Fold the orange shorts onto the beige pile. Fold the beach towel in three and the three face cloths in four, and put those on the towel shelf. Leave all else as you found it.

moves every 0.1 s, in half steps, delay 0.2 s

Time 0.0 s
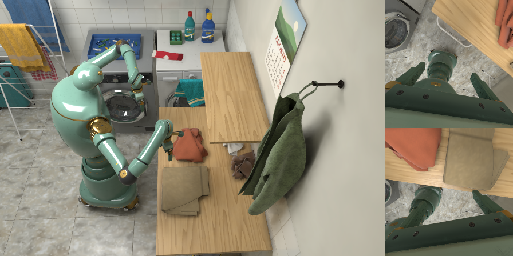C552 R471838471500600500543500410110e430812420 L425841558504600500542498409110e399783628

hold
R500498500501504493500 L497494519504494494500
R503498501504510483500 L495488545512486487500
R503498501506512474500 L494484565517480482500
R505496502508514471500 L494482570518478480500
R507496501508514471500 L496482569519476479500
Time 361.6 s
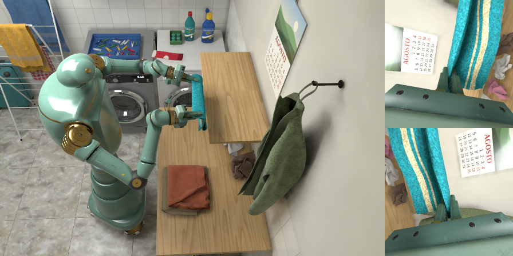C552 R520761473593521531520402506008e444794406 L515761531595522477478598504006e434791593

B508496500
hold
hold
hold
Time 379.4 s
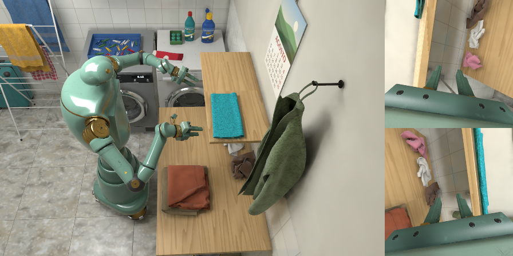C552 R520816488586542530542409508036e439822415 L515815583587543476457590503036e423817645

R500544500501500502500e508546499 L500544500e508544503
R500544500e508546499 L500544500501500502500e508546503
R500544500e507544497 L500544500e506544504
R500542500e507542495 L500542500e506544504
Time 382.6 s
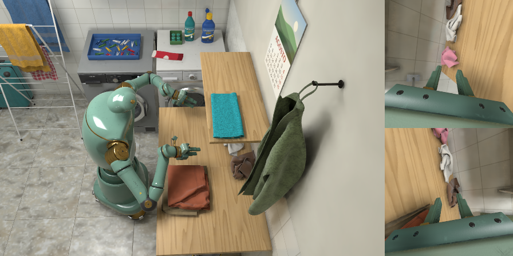C552 R520864488586542530541409508036e450872411 L515864583587543476457590503036e432867650

Re474478500 Le477480497
Re472476501 Le476478495
Re472474501 Le476476495
Re472474501 Le478476494
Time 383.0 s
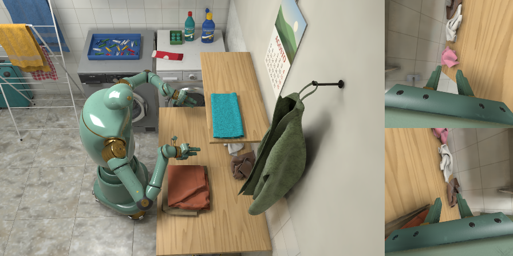C552 R520864488586542530541409508036e445868410 L515864583587543476457590503036e428863650

Re475474502 Le478476494
Re477474503 L498500501e481476495
R498498501e481478501 Le485478495
Re486482502 L498498501e488484496
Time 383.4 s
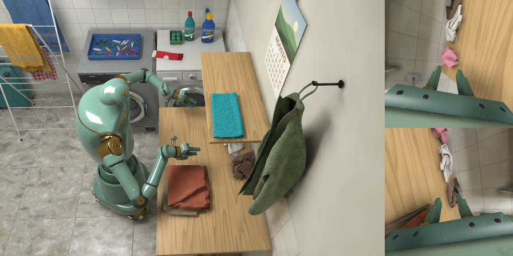C552 R520864488586542530541409508036e440862411 L514864583587543476457590503036e424857648

R499498498e489486500 Le492488497
Re494490500
hold
hold
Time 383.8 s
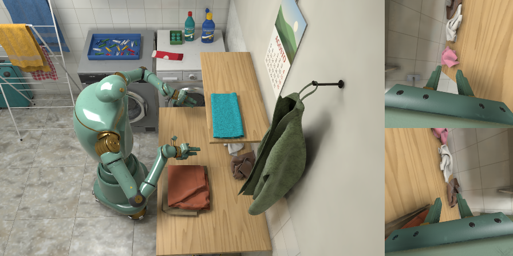C552 R520864488586542530541409507036e436858411 L514864583587543476456590503036e421854647

L500498500498498501500
L503500497491490504500
L506504493482482508503
L508508492478476509500
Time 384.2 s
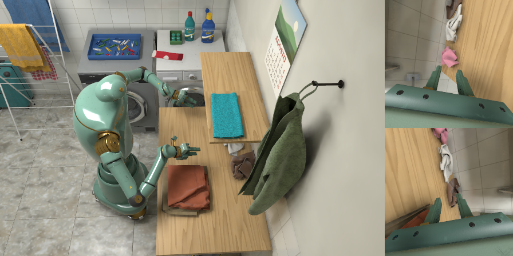C552 R520864488586542530541409508036e436857411 L514864583587543477456590501036e421853647

L508508492478476509496
L508508494478474509500
L507508495478474509500
L506508493478476509500
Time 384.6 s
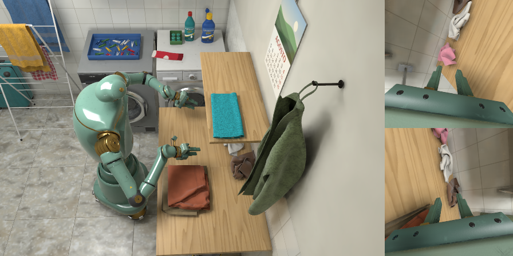C552 R520864488586542530541409508036e436857411 L516866581588545484452585479033e424859641

L508508492475476508500
L508508492475476508500
L508508492478474509503
L508510494478476509500
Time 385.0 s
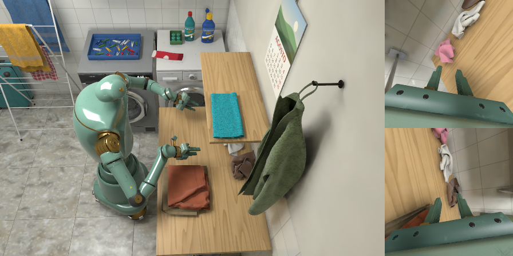C552 R520864488586542530541409508036e436857411 L517868579587549491453576456033e427865634

L508510492478476509494
L506510493478476509500
L508510492478476509500
L518514497475474508500
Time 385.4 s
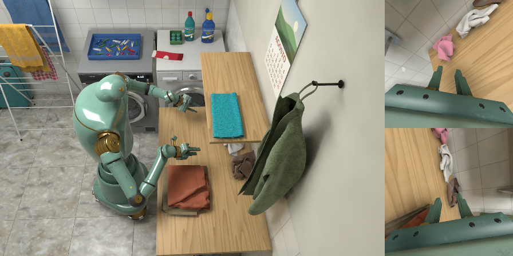C552 R520864488586542530541409508036e436857411 L519871577584554498458564436030e430871625

L529520503474474506500
L535522507472474505500
L535522507472476505503
L535522507474476504500
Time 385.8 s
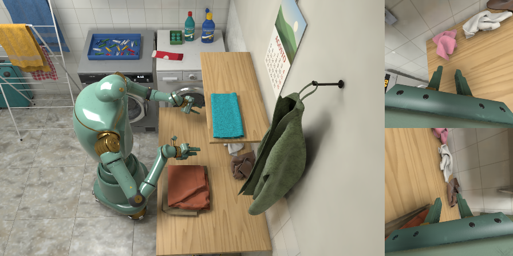C552 R520864488586542530541409508036e436857411 L524874576581559503468548418030e433874616

L535524507474476504494
L535524507474476504500
L535524505472474505500
L535522505472474505500
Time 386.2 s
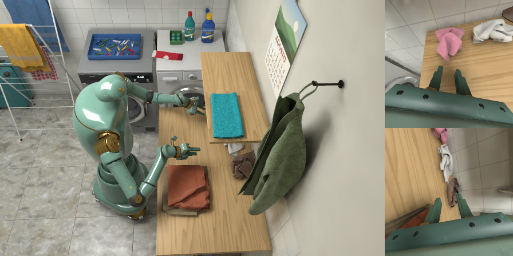C552 R520864488586542530541409508036e436857411 L531880577578562505483529406027e436875609

L535522505474476504500
L535522505474476504500
L532520504474476506500
L520510501484486502503
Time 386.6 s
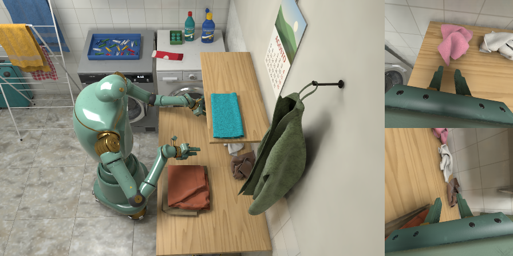C552 R520864488586542530541409508036e436857411 L539885578574567506500509400027e440874603

L506500500494496500500
L498498501500500500495
L498498501
hold
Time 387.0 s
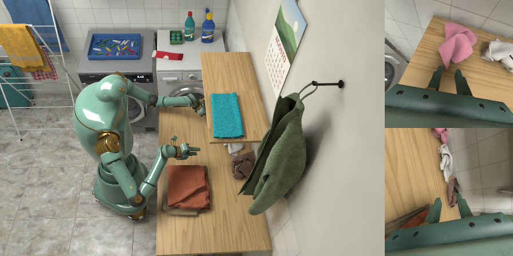C552 R520864488586542530541409508036e436857411 L543887578572569506509499400030e442873599

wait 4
L501500502
hold
hold
hold
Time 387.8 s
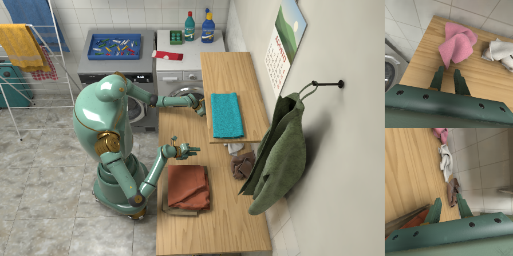C552 R520864488586542530541409508036e436857411 L543887578572569506509499400025e442873599

L510510503499502498505
L521522504499504498503
L524528505500504500500
L524528505500504500500
L526526505500504500500
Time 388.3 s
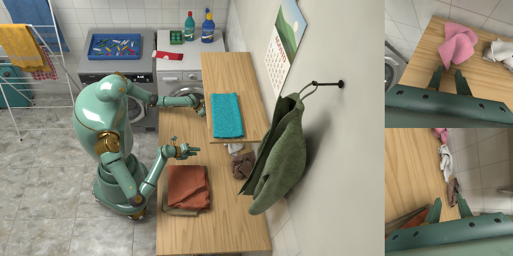C552 R520864488586542530541409508036e436857411 L546890579573568505507499400028e444872600

L525526507500504500500
L515516505
L503504503500502500505
hold
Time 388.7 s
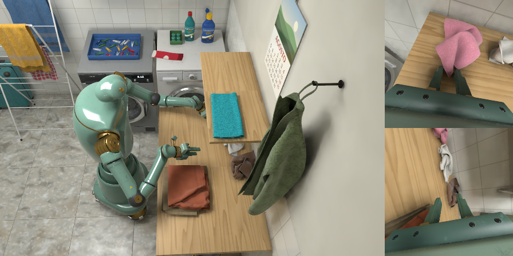C552 R520864488586542530541409508036e436857411 L551895580573569503505499400028e446870600

L497498499500500500487
hold
hold
hold
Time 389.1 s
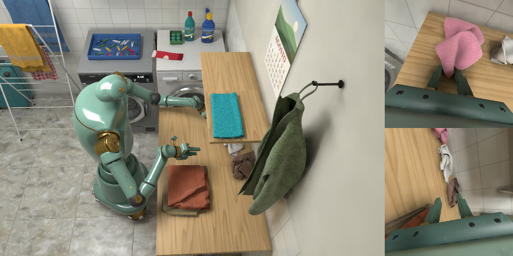C552 R520864488586542530541409508036e436857411 L551896580573569502504499400020e446869600

L500498500499500498490
hold
L498500501500500500500
L498500501500500500495
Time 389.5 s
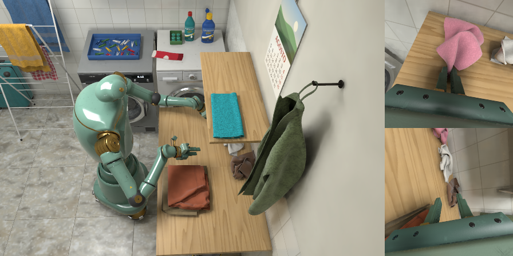C552 R520864488586542530541409508036e436857411 L552896580573568502504499400009e446869600

L500498500500500500495
L500498500
hold
hold
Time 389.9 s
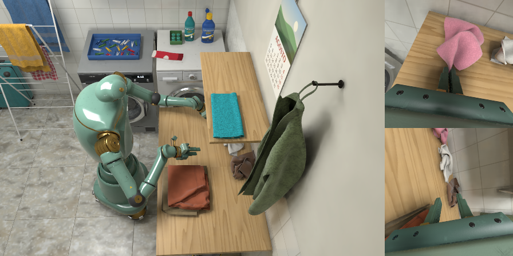C552 R520864488586542530541409508036e436857411 L551896580573568502504499400004e446870600

L498498501500500500490
hold
hold
hold
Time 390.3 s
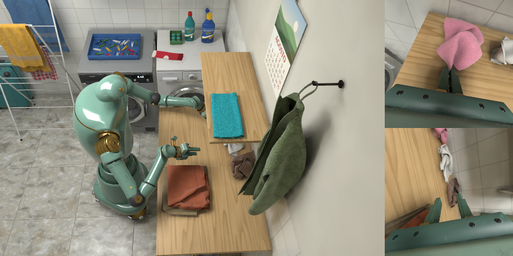C552 R520864488586542530541409508036e436857411 L551896580573568502504499400004e446870600

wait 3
L488490503e495502513
L476480505
L471476508
L471478508
L465482510501506502500
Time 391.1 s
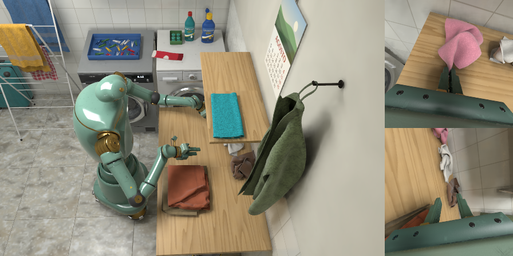C552 R520864488586542530541409508036e436857411 L549894581573568502504499400004e444870602

L460486512500510504500
L457488516500512504500
L456488518500512504500
L455488516500512504500
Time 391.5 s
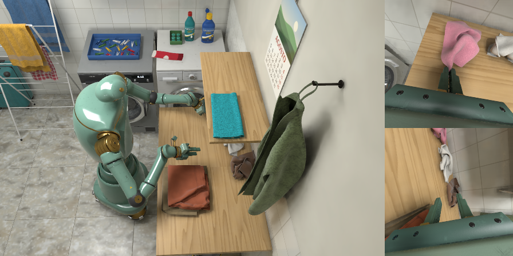C552 R520864488586542530541409508036e436857411 L542890583572569500500499400004e440873606

L454488515502512504500
L454488515502512504500
L456488514500512504500
L473494509499508503500
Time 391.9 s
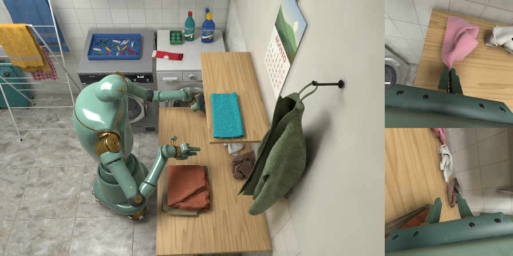C552 R520864488586542530541409508036e436857411 L532888586570571494492499400004e434875612

L491498504
hold
hold
L498498501500502500500
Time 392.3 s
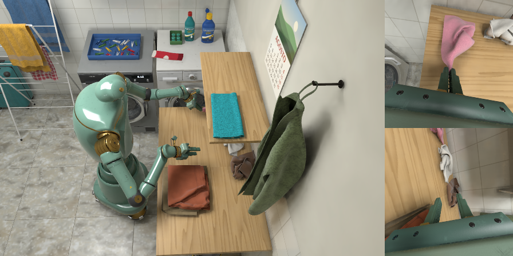C552 R520864488586542530541409508036e436857411 L526886588568572490487499401004e430876616

hold
hold
hold
R494498500505500502500 L493490494511510495500
R488496503509500507500 L487478488520522492500
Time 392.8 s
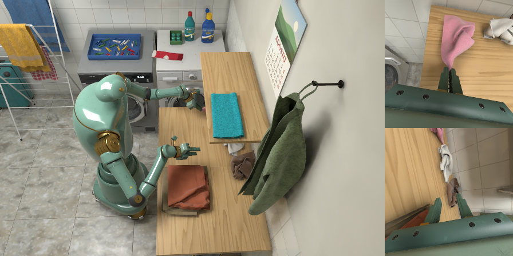C552 R520864488586542530541409508036e436857411 L526886588568572490486499401004e430876617

R486494502512502508500 L482472483525526492500
R487494501511502506504 L483472485525526492500
R487498501511502506500 L483474485525526492500
R488496503512502508500 L486474486526526489500
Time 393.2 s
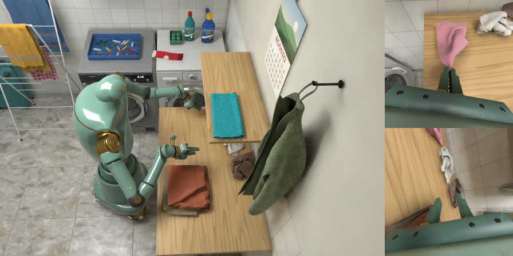C552 R517863488584543532545411501036e436857410 L523882586570570490473513405004e430875619

R486494503512502508497 L485474485524526490500
R486494503511500506500 L485472485524526490500
R486496502511500506500 L485474485525526492500
R487498501512502508500 L485474485525526492500
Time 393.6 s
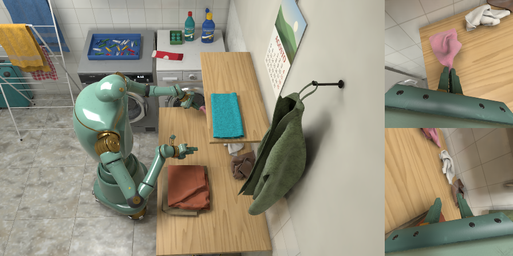C552 R515863489582545535550414493037e435857409 L520877584573567489457533416004e429873622

R487496501512502508500 L483474485524526490500
R488496503513502505500 L483474485526526489500
R486496503513502505505 L485476485527526491500
R486496503512502508503 L484474483525526492500
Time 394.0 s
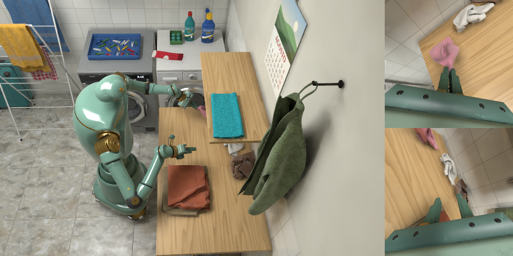C552 R512862489580546538555418485037e433856408 L517872581575564487446550432004e430870626

R487496501512500508500 L483474485524526490500
R487494501511500506500 L483474485526526489500
R486496503512502508500 L487470484527524491500
R488496503512504508500 L488466481529522490500
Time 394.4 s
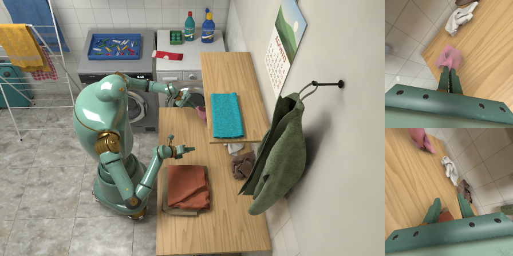C552 R509862490578547541559422477040e432856407 L514866579577562485439565454004e430867629

R488496503512502508500 L490462480528520489500
R488496503514502507500 L490462480528520489500
R486496503515502509500 L490460480528520489500
R486498503513502510500 L492460480528520489500
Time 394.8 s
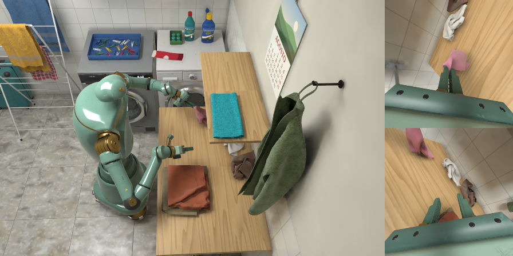C552 R507861491576548544563428469040e431855406 L512859575579559485439576478004e433863631

R487496505512502508500 L492462482528522489500
R487496505514502507500 L491462482528522489500
R487496505514502507500 L490464480528520489500
R486496503512502508500 L491464478529520490500
